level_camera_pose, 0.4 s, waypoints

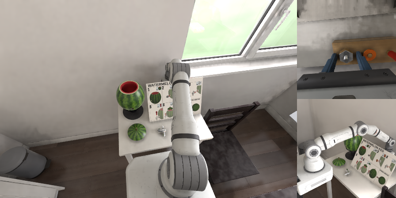R 170 787 792, 0 100 0, -98 0 -18, 53. Base. Head -10 50. Camera 837, 0 77 64, 100 0 0
R542697448500600500402500482053 B500500500 E500500

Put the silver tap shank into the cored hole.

R542697448500600500402500482049
